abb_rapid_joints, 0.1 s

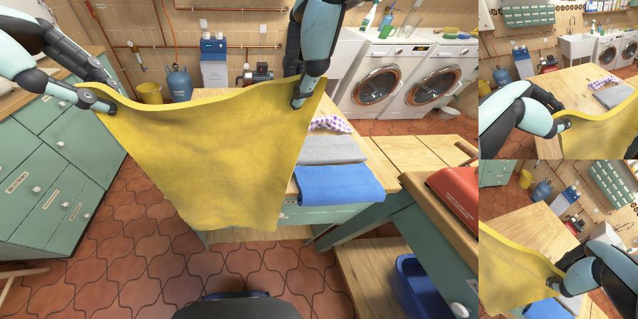R joints 136 61 -57 119 155 -136 141, 380 -75 1154, -3 -1 -100, 100 1 -3, 1, tips 14 34 103, 17 48 105, 4 47 104. L joints 110 97 -39 135 133 -79 114, 378 122 1153, -3 -64 -76, -100 2 3, 0, tips 13 -32 104, 18 -46 104, 3 -42 105. Torso joints 140. Base. Head -3 34. Camera 220 -4 1242, 64 -4 -77, -5 -100 1
T_ROB_R: MoveAbsJ [136.2,61.2,-57.0,118.7,154.7,-136.0,141.1], vmax, fine, tool0;
T_ROB_R: g_MoveTo 0.6;
T_ROB_R: Set_thumb [13.5,34.3,103.4];
T_ROB_R: Set_index [16.7,47.9,104.7];
T_ROB_R: Set_middle [3.8,47.1,104.4];
T_ROB_L: MoveAbsJ [109.6,96.5,-39.2,134.5,133.3,-78.6,114.3], vmax, fine, tool0;
T_ROB_L: g_MoveTo 0.0;
T_ROB_L: Set_thumb [13.4,-32.4,103.7];
T_ROB_L: Set_index [17.9,-46.0,104.1];
T_ROB_L: Set_middle [3.1,-42.2,105.3];
Set_torso [139.6];
Set_base [0.0,0.0,0.0];
Set_head [-3.0,34.4];

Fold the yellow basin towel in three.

T_ROB_R: g_MoveTo 0.0;
T_ROB_R: Set_thumb [14.2,47.7,98.0];
T_ROB_R: Set_index [16.6,38.0,100.8];
T_ROB_R: Set_middle [3.9,43.6,102.9];
T_ROB_L: Set_thumb [14.8,-48.4,97.1];
T_ROB_L: Set_index [16.7,-37.6,101.0];
T_ROB_L: Set_middle [4.1,-36.0,102.4];
Set_base [0.2,0.0,0.0];
Set_head [-3.0,34.5];
